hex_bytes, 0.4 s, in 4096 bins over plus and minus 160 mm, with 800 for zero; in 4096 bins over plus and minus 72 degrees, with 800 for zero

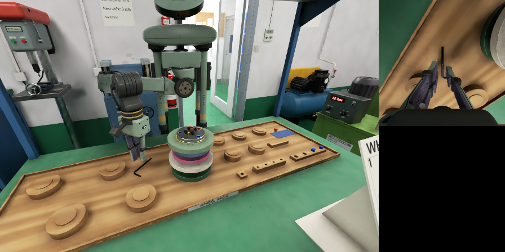R -178 360 487, 0 100 0, 87 0 -49, 18. Base. Camera 418, -1 45 89, 100 1 0

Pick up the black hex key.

80E82296580D8037FED95800800800
